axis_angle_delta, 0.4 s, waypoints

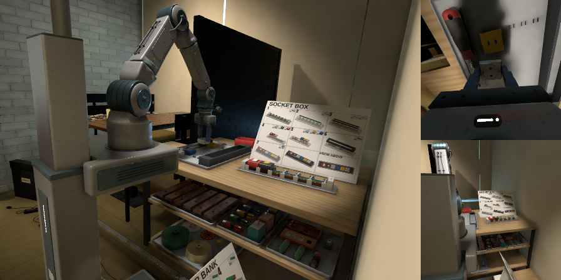R 507 68 60, 0 0 -100, -8 -100 0, 48. Base. Camera -367 -729 323, 74 64 -22, 66 -75 5

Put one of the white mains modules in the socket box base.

position: -0.9 -5.0 3.3; rotation: -0.01 0.04 -1.00 9.3; gripper: 3.8
